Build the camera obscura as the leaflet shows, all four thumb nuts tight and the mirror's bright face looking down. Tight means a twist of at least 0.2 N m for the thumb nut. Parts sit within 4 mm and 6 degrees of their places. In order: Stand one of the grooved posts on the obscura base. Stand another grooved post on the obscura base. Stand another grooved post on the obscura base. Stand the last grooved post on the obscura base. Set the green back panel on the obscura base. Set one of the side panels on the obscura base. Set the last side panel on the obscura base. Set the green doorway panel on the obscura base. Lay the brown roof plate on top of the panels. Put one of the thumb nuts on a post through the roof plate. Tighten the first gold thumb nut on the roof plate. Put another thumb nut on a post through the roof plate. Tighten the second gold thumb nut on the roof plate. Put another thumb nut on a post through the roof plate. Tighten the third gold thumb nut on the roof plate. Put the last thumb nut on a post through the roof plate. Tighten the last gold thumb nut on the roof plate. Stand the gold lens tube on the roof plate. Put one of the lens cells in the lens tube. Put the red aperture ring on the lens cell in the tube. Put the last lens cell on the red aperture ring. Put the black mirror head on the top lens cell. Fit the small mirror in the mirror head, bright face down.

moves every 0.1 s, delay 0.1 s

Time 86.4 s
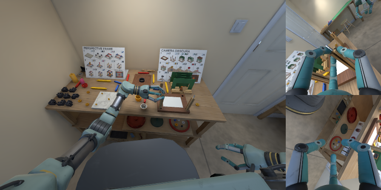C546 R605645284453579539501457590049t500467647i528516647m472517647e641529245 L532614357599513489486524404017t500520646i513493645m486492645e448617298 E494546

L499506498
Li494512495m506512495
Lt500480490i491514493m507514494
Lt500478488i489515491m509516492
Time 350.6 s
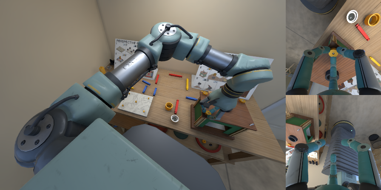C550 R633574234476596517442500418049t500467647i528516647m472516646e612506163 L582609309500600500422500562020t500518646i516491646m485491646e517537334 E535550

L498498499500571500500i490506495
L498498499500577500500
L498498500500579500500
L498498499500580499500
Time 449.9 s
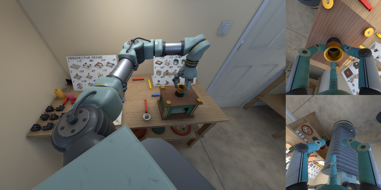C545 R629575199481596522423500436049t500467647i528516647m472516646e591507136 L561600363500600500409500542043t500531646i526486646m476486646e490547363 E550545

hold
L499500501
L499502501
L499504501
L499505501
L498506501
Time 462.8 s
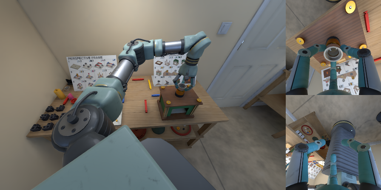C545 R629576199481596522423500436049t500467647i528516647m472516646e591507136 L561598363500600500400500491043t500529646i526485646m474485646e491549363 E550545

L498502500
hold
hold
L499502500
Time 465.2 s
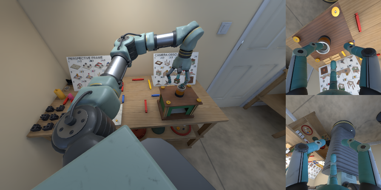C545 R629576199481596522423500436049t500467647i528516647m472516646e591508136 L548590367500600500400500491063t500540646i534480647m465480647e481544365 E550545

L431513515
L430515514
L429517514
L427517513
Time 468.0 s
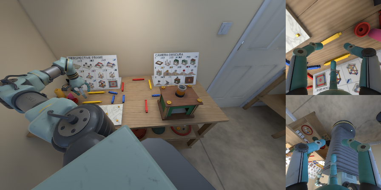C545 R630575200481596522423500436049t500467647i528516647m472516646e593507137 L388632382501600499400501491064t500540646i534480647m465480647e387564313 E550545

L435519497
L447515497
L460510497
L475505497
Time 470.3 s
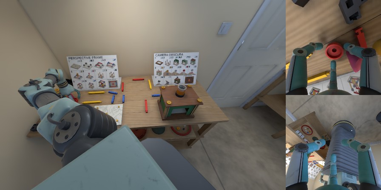C545 R630575200481596522423500436049t500467647i528516647m472516646e593507136 L361650382500600499400500491064t500540646i534480647m465480647e393573322 E550545

L499501499
hold
hold
Lt500496500i496502500m504502500
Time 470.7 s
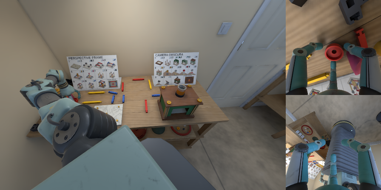C545 R630575200481596522423500436049t500467647i528516647m472516646e593507137 L360651382500600500400500491064t500540646i534480647m465480647e394574323 E550545

hold
Lt500496500i496502500m504503500
Lt500496500i496502500m504503500
Lt500496500i496502500m504503500
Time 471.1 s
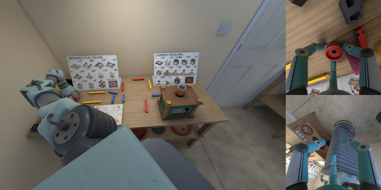C545 R630575200481596522423500436049t500467647i528516647m472516646e593507137 L360651382500600500400500491055t500535646i531482647m469482647e394574323 E550545

Lt500496500i496502500m504502500
Lt500496500i496503500m505502500
Lt500496500i496503500m505502500
L500498498t500499500i499501500m501500500
L499495498t500495498i493504497m507504497
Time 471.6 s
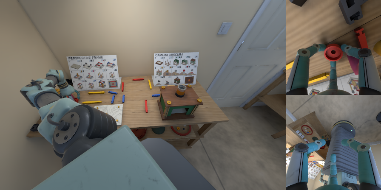C545 R630575200481596522423500436049t500467647i528516647m472516646e593507137 L360651382500600500400500491046t500531647i527485647m474485647e394574323 E550545

L499491498t500490496i486508494m513508494
L499484498t500487495i483510492m517510492
L500479499i484509493m516509493
L500475499
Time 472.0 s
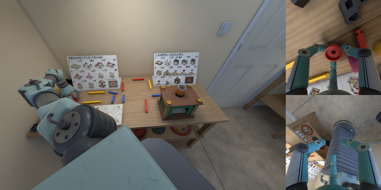C545 R630575200481596522423500436049t500467647i528516647m472516646e593507137 L360649382500600500400500491043t500530646i526485646m475486646e393573322 E550545

L500475499
L500481499
hold
hold
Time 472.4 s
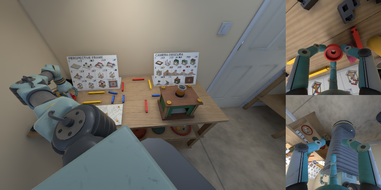C545 R630575200481596522423500436049t500467647i528516647m472516646e593507137 L360641382500600500400500491043t500530646i526485646m475486646e391568321 E550545

hold
hold
L507493498
L517487498
L532479496e487490478
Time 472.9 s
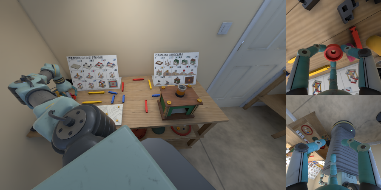C545 R630575200481596522423500436049t500467647i528516647m472516646e593507137 L361641382500600500400500491043t500530646i526485646m475486646e391568320 E550545

L546474495e486490475
L558471494
L564471493
L568471492
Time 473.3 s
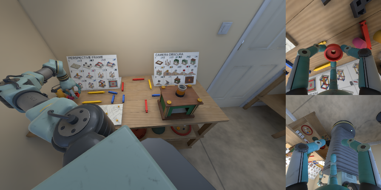C545 R630575200482596522423500436049t500467647i528516647m472516646e593507137 L373633381500600500400500491043t500530646i525485646m475486646e387563313 E550545

L570472492
L570473493
L570474494e504495508
L569475495e505497512
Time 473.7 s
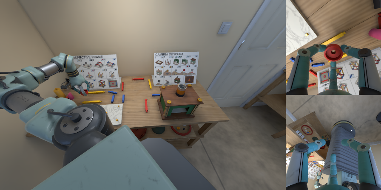C545 R630574200482596522423500436049t500467647i528516647m472516646e592507137 L395624379499600500400499491043t500530646i525485646m475486646e385559310 E550545

L568475494e508497518
L569476494e510499521
L570475493
L570475494
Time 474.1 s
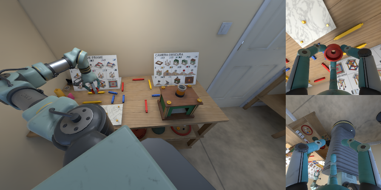C545 R630576200481596522423500436049t500467647i528516647m472516646e593507137 L418617378499600500400499491043t500530646i525485646m475486646e387559314 E550545

L570477493
L569478493
L570479492
L570480492
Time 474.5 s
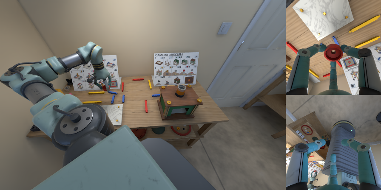C545 R630575200481596522423500436049t500467647i528516647m472516646e593507137 L438611376499600500400499491043t500530646i526485646m475486646e393558325 E550545

L571480492
L571481492
L571481491
L571482491
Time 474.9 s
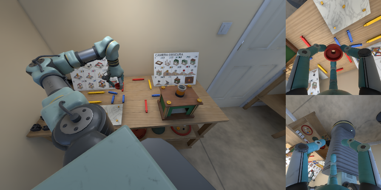C545 R630575199481596522423500436049t500467647i528516647m472516646e592507136 L464604374499600500400499491043t500530646i526485646m475486646e404557339 E550545

L571482492
L571483492
L571483491
L571483491m515510494e564490531
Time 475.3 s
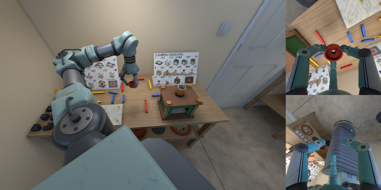C545 R630575199481596522423500436049t500467647i528516647m472516646e592507136 L487598371499600500400499491043t500530646i526485646m475486646e421555352 E550545

L571483490
L570483490
L570484490
L571485491
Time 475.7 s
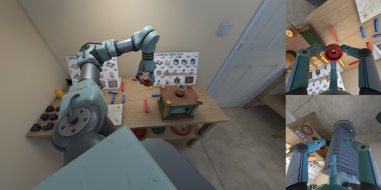C545 R630575199481596522423500436049t500467647i528516647m472516646e592507136 L510593368499600500400499491043t500530646i525485646m474486646e442552362 E550545

L572486492
L571486493
L571487493
L571488493
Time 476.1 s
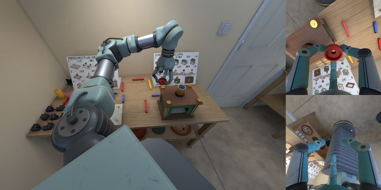C545 R629575199481596522423500436049t500467647i528516647m472516646e591507136 L533589366499600499400499491043t500530646i525485646m474486646e465548366 E550545

L569491493
L555500494
L539510495
L520515497
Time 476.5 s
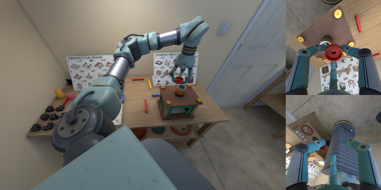C545 R629575199481596522423500436049t500467647i528516647m472516646e591507136 L555586364499600499400499491043t500530646i525485646m474486646e487545364 E550545

L508514499
L501510499
L499507499
hold
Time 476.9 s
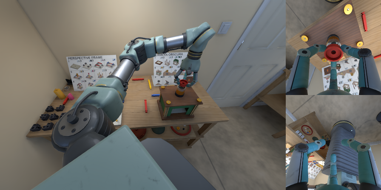C545 R629575199481596522423500436049t500467647i528516647m472516646e591507136 L561590363499600500400499491043t500530646i525485646m474486646e492548363 E550545

hold
hold
L498499500
hold
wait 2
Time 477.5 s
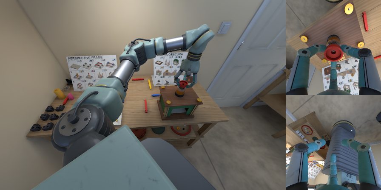C545 R629575199481596522423500436049t500467647i528516647m472516646e591507136 L561592363500600500400500491043t500530646i525485646m474486646e492549363 E550545

hold
L498499500
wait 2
L497501501
L497502501
L497504501
L498504500
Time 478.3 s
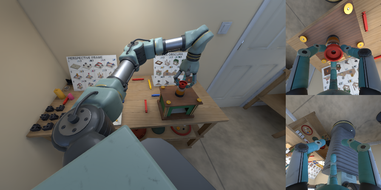C545 R629575199481596522423500436049t500467647i528516647m472516646e591507136 L560593363500600500400500491043t500530646i525485646m474486646e492549363 E550545

L498506500
L499506500
L499505500t500487496i486509495m516509494
hold
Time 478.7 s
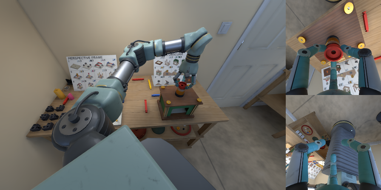C545 R629575199481596522423500436049t500467647i528516647m472516646e591507136 L560594363500600500400500491043t500530646i525485646m474486646e491550363 E550545

hold
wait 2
L498501499
L499503499t500491497i488506496m512507495
Lt500497499i496502499m504503499
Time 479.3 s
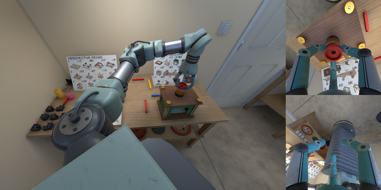C545 R629575199481596522423500436049t500467647i528516647m472516646e591507136 L560595363500600500400500491043t500530646i526486646m475485646e491551363 E550545

L499502500t500501500i501500500m499500500
Lt500502500i502499500m498499500
Lt500503500i503499500m498498500
Lt500504500i503498500m497498500
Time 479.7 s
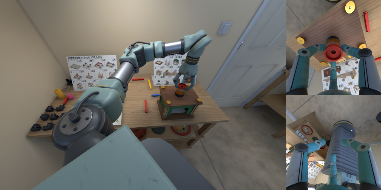C545 R629575199481596522423500436049t500467647i528516647m472516646e591507136 L561597363500600500400500491047t500532646i527485647m473485647e491552363 E550545

Lt500506500i506496500m494496500
hold
Lt500503500m496498500
hold
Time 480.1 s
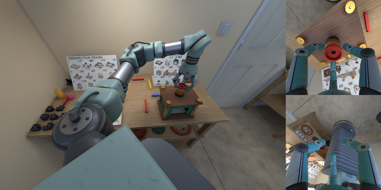C545 R629575199481596522423500436049t500467647i528516647m472516646e591507136 L561597363500600500400500491057t500537646i531482647m469482647e491552363 E550545

L499497499
L499493499
L499487499
L499478499
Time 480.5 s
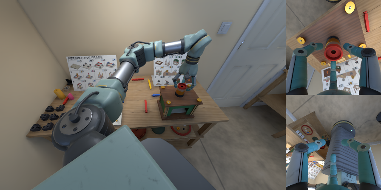C545 R629575199481596522423500436049t500467647i528516647m472516646e591507136 L561596363500600500400500491061t500538646i534480647m466481647e491552363 E550545

L498472499
L498471499
L498476499
L499485500
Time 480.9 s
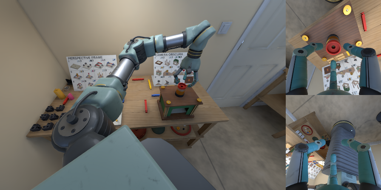C545 R629575199481596522423500436049t500467647i528516647m472516646e591507136 L560589363500600500400500491061t500538646i534480647m466481647e492547363 E550545

L499492500
hold
hold
L498499500
hold
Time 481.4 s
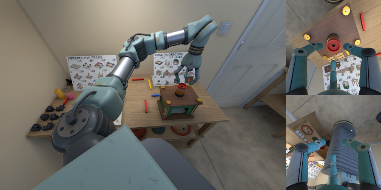C545 R629575199481596522423500436049t500467647i528516647m472516646e591507136 L561585363500600500400500491061t500538646i534480647m466481647e492544362 E550545

B498502499
B493510497
B486520494
B478531491
B471541489
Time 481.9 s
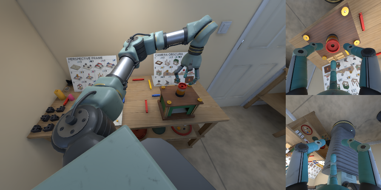C545 R629576199481596522423500436049t500467647i528516647m472516646e587507137 L560585363499600500400499491061t500538646i534480647m466481647e489544363 E550545

B465549487
B462553485
B461555484
B461556484
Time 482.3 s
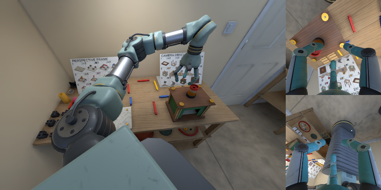C545 R629575199482596522423500436049t500467647i528516647m472516646e591507136 L560585363500600500400500491061t500538646i534480647m466481647e491544363 E550545

B463553485
B466548487
B471540489
B477532491
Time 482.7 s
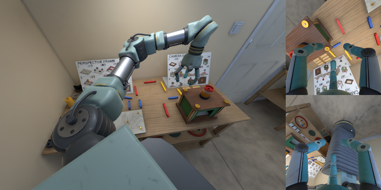C545 R630575199481596522423500436049t500467647i528516647m472516646e589507136 L561585363500600500400500491061t500538646i534480647m466481647e491544363 E550545

B485521494
hold
hold
hold
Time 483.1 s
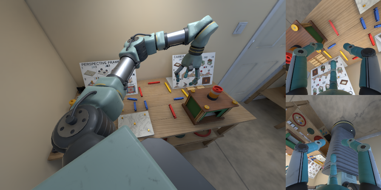C545 R630575199482596522423500436049t500467647i528516647m472516646e594507136 L562585363500600500400500491061t500538646i534480647m466481647e495544362 E550545

L491497505 B500500500
L475495515500499499500t500502500i501500500m499499500
L455495525499498498500
L443496530499497498500
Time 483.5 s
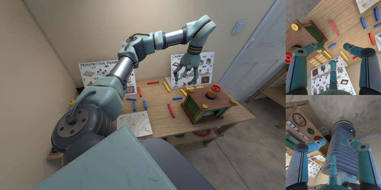C545 R629576199481596522423500436049t500467647i528516647m472516646e590507136 L558585365499600500400499491062t500539646i534480647m466481647e489544363 E550545

L435497528499496497500
L431498524499495497500
L428498518498494497500
L426499514498493497500
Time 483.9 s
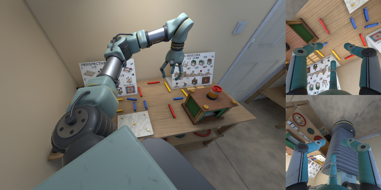C545 R629575199482596522423500436049t500467647i528516647m472516646e592507136 L543584373502600499401502488064t500540646i535481647m466480647e471545365 E550545

L425500510498493497500
L425501508498493497500
L425502506498493498500
L426503504498493498500
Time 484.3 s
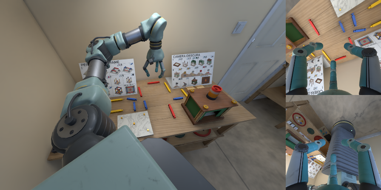C545 R629575199481596522423500436049t500467647i528516647m472516646e592507136 L516584378507600497402506479064t500540646i535481647m466480647e448548363 E550545

L426503503498493498500
L426503503498492498500
L425503502498492499500
L425503500498492499500
